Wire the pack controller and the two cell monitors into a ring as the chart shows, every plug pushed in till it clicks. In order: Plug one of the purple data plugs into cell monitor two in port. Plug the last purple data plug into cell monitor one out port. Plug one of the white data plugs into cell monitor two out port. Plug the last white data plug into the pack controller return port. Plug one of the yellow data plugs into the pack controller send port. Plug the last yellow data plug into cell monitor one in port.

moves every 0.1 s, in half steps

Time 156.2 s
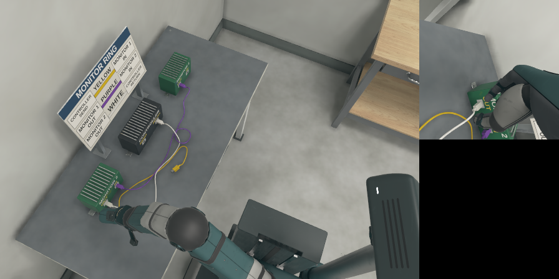C563 R425830331502593536400501505016t516525625i516568626m506543574e498706294

B543500501
B539500501
B536500501
B532500501
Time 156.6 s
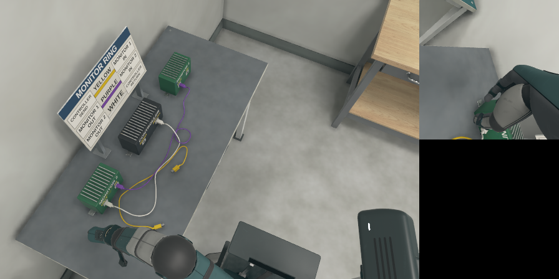C563 R418830316502593536400501504016t516525625i516568626m506543574e491706278

B527500500
B523500500
B519500500
B515500500
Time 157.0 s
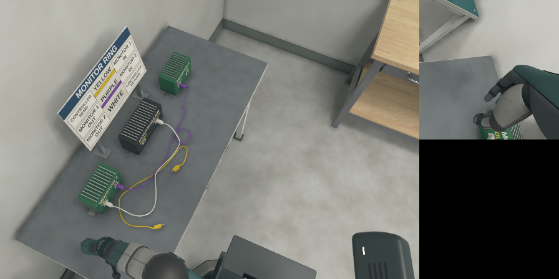C563 R415830307502593536400501504016t516525625i516568626m506543574e487706268

B510500500
B506500500
B502500498
B500500491
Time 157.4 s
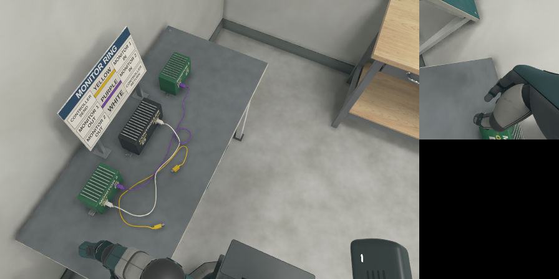C563 R414830305502593536400501505016t516525625i516568626m506543574e486706265

B499500480
B500500468
B500500458
R500498500 B500500448
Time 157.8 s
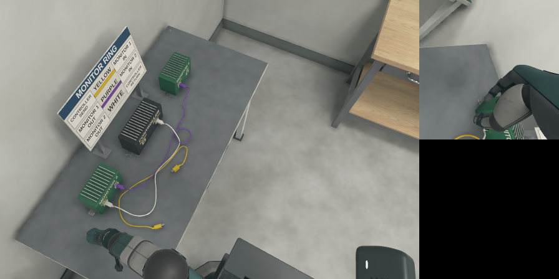C563 R420830318506593535401501515016t516525625i516568626m506543574e487706270

R502498502 B500500440
R502500502 B500500433
B500500428
R500500500 B500500425
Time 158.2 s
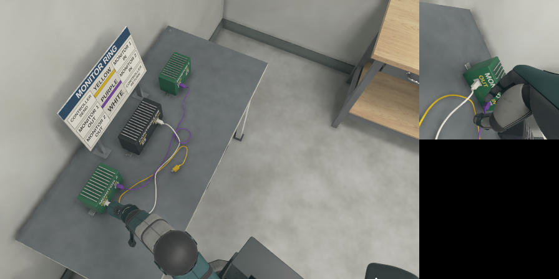C563 R437829342513593533406501535016t516525625i516568626m506543574e492706280

R501500502 B500500423
B500500422
B500500424
B499500427
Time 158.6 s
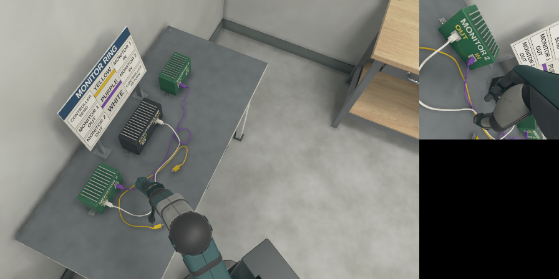C563 R460830364521593529417501556016t516525625i516568626m506543574e500706291

B499500433
B500500439
B500500447
R499500499 B500500457
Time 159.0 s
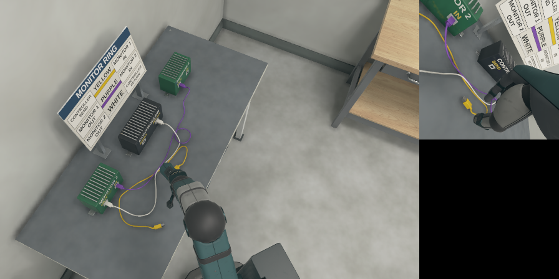C563 R481830377525593525429501570016t516525625i516568626m506543574e508706298

B500500467
B500500478
R498500499 B500500489
hold
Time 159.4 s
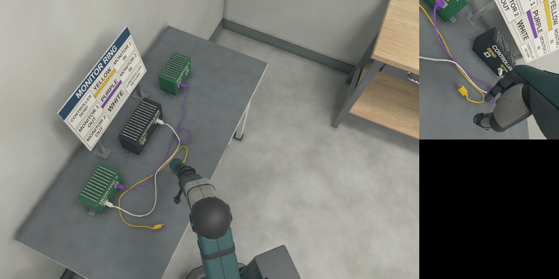C563 R488830380527593524433501574016t516525625i516568626m506543574e511706301

hold
R493518512 B500500500
R485536524500498500500
R480548533
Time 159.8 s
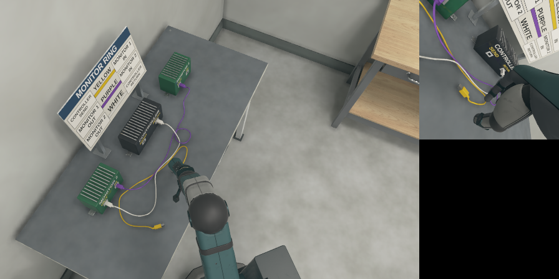C563 R486835383527593524432501573016t516525625i516568626m506543574e510710304

R478554536
R476556538502498501500
R476556538
R476556538503498500500
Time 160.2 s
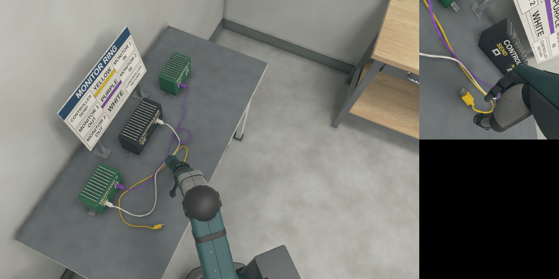C563 R482847392526594524431501573016t516525625i516568626m506544574e506722313

R477554533
R481546523500498500500
R487538513500498500500
R493532502
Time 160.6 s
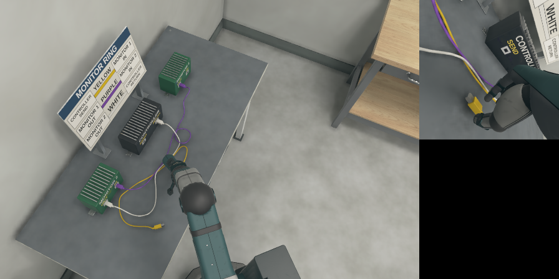C563 R478857396526593524430501572016t516525625i516568626m506544574e503732319

R496528499
R497516497
hold
hold
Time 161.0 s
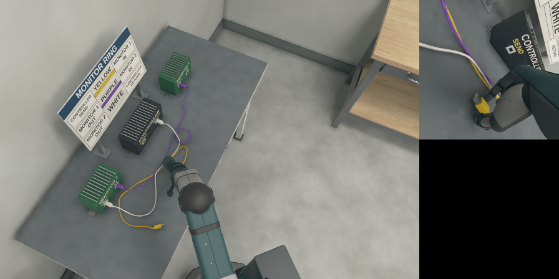C563 R478860396526593525430500572016t516525625i516568626m506544574e502735320

hold
Rt500507500i500494500
hold
Ri500494500
Rt499506500i500494500
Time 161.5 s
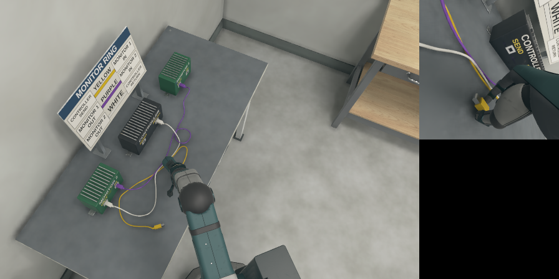C563 R478860396526593525430500572007t516531625i516562626m506544574e502735320

Rt499506500i500494500
Rt499502499i500497499
Rt501504498i501496498m500500498
Rm500500497
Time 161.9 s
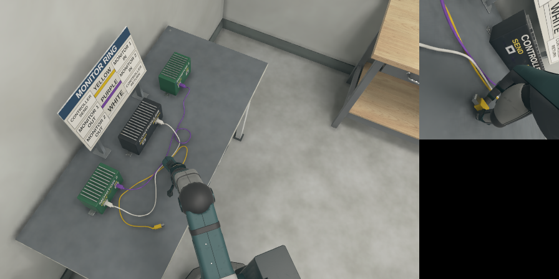C563 R478860396526593525430500572005t515532625i515560626m506544574e502735320

hold
R500500500t500504499m500500497
hold
hold
R502500501498508506500
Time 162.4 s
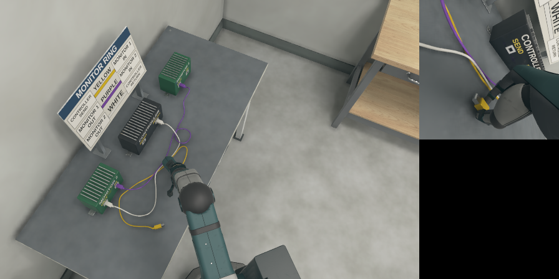C563 R478860396525594524431500572005t516532624i516560625m507544570e502735320

R502500501495516512500
R503498503492522516500
R503498503489528519500
R503500503488532521500
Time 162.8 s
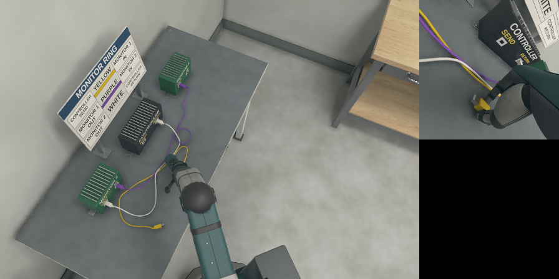C563 R478860396516598514445497584005t515532624i516560625m507544570e503735321

R503500503486532523500
R505500504488534524500
R505500504491534524500
R506500502491534524500
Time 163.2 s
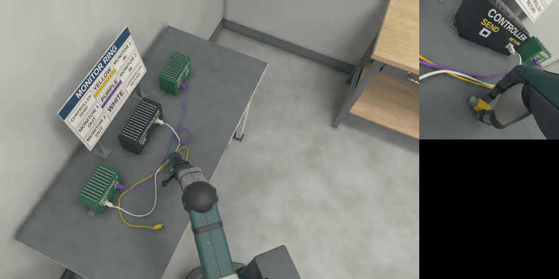C563 R478860396500600503469497595005t515532624i516560625m507544570e505735321

R507500501494534523500
R506500499495534525500
R504502498497534526500t502504499m500500499
R506502499500532526500
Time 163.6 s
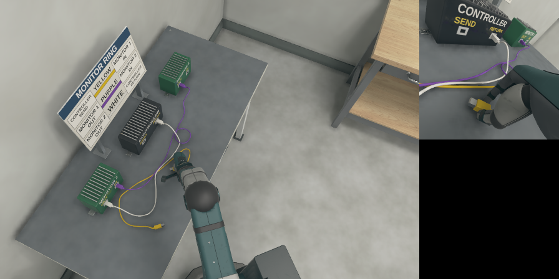C563 R478860396482598502495497600005t515532624i516560625m507544570e506736322

R507502498500532526500
R507502498501532527500
R505504497503532528500
R505504497504530529500
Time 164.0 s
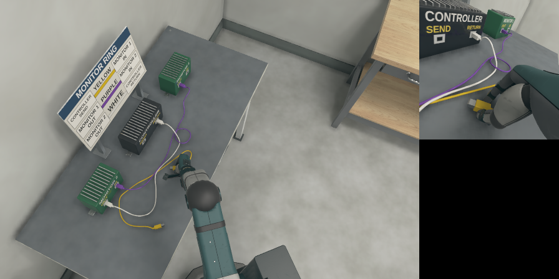C563 R479860396463592509520498598005t515533624i516560625m507544569e507736322

R505504497507528529500
R505504497510526532500
R505506494513526531500
R504506495513524531500
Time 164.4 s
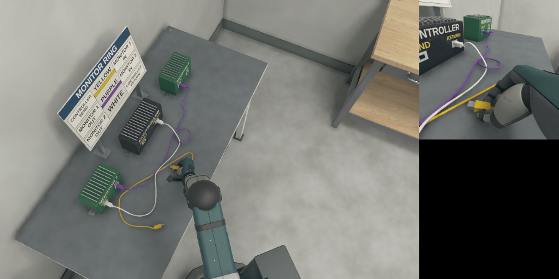C563 R479861396445580525539498592004t515533624i516561625m507544569e507739324

R504508495511520530500
R503506497511516525500
R503506497507512519500
R501504498504506511500
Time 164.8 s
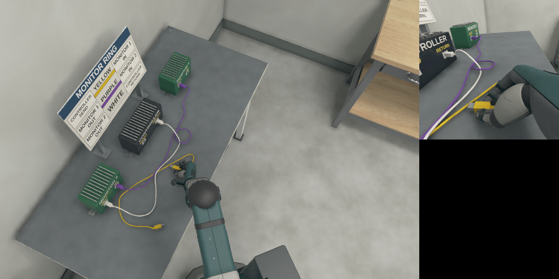C563 R479861396436568536550500587004t516533624i516561625m507544569e507744325

R500502500502502504500
hold
hold
hold
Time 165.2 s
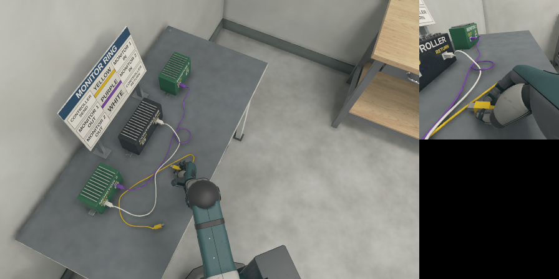C563 R479861396436567537550500587004t516533624i516561625m507544569e507744326

hold
hold
hold
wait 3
R500482500t500505499i500495499
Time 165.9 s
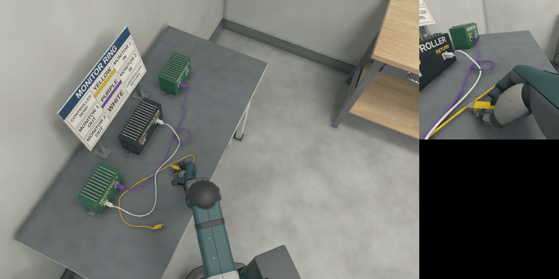C563 R479861396436567537550500587004t516533624i516561625m507544569e507744326

R500464500t501509497i501490497m500500499
R499452502t502513496i502486496m500500497
R496446502t501514496
R485434508500498500500i502486495m500500497
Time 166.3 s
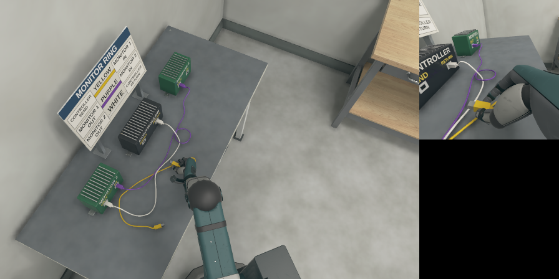C563 R479850396436567537550500587003t517533624i516559626m507544567e508736322

R473428517500496500500m500500497
R454438527500492497500m500500497
R438456537500490497500t501515495
R431490542498490499500m500501498
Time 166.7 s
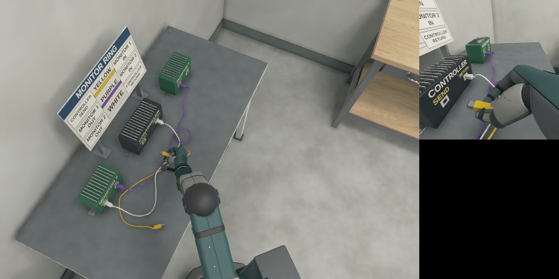C563 R470839402435568533545500589003t517533624i516559625m507544564e505728318

R437522538500492500500t501516495i503486495
R451538527500494500500
R469538518500496500500
R485524508
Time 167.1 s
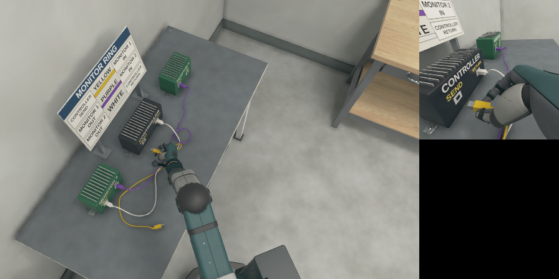C563 R458846408433568529540500591004t517534624i517559625m507545563e500737321

hold
hold
hold
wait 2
R500500497
